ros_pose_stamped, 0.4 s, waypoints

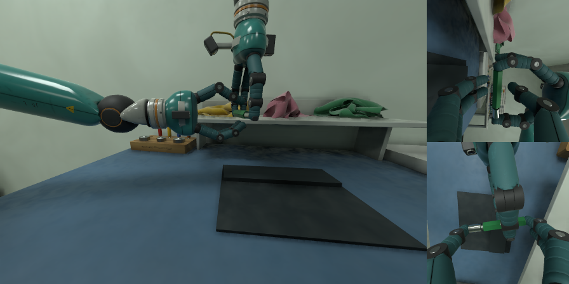R 487 100 1008, 0 0 -100, 89 45 0, 98, tips 0 -57 147, 12 51 148, -12 64 147. L 495 118 1001, 53 -85 0, 0 0 100, 33, tips 0 26 146, 12 -25 146, -12 -25 147. Base. Head 24 14. Camera 188 38 1016, 88 40 -25, 41 -91 0
right_pose: {position: {x: 0.4873, y: 0.0999, z: 1.0080}, orientation: {x: -0.526, y: -0.850, z: 0.001, w: 0.002}}
right_gripper: {position: 0.0977}
right_thumb: {thumb_x: 0.0000, thumb_y: -0.0571, thumb_z: 0.1465}
right_index: {index_x: 0.0115, index_y: 0.0515, index_z: 0.1476}
right_middle: {middle_x: -0.0115, middle_y: 0.0640, middle_z: 0.1467}
left_pose: {position: {x: 0.4953, y: 0.1184, z: 1.0007}, orientation: {x: 0.679, y: 0.197, z: 0.197, w: 0.679}}
left_gripper: {position: 0.0333}
left_thumb: {thumb_x: 0.0000, thumb_y: 0.0257, thumb_z: 0.1458}
left_index: {index_x: 0.0115, index_y: -0.0246, index_z: 0.1464}
left_middle: {middle_x: -0.0115, middle_y: -0.0248, middle_z: 0.1469}
base: {forward: 0.0000, left: 0.0000, turn_left: 0.000}
head: {pan: 0.420, tilt: 0.248}

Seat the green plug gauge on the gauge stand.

right_pose: {position: {x: 0.4873, y: 0.0998, z: 1.0082}, orientation: {x: -0.526, y: -0.850, z: 0.001, w: 0.002}}
right_gripper: {position: 0.0833}
right_thumb: {thumb_x: 0.0000, thumb_y: -0.0530, thumb_z: 0.1470}
right_index: {index_x: 0.0115, index_y: 0.0449, index_z: 0.1479}
right_middle: {middle_x: -0.0115, middle_y: 0.0643, middle_z: 0.1466}
left_pose: {position: {x: 0.4954, y: 0.1187, z: 1.0008}, orientation: {x: 0.679, y: 0.197, z: 0.197, w: 0.680}}
left_gripper: {position: 0.0174}
left_thumb: {thumb_x: 0.0000, thumb_y: 0.0162, thumb_z: 0.1458}
left_index: {index_x: 0.0115, index_y: -0.0172, index_z: 0.1464}
left_middle: {middle_x: -0.0115, middle_y: -0.0155, middle_z: 0.1469}
